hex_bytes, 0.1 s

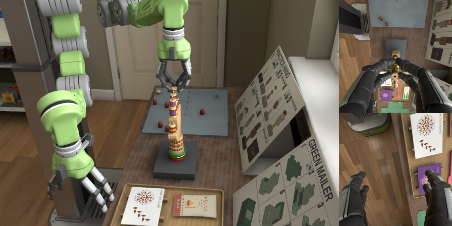R -250 636 639, 0 100 1, 94 1 -33, 126, tips 18 -74 147, 18 74 147, -18 74 147, -18 -74 147. L -6 494 945, -1 100 0, 99 1 -14, 0, tips 19 5 146, 18 -6 145, -18 -15 146, -18 13 146. Base. Camera 771, -2 53 85, 100 5 0

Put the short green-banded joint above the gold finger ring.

8008008008008008000008008008008008008008008008008008008007FF80683B800800800FFF800800800800800800800800800800800800800800800
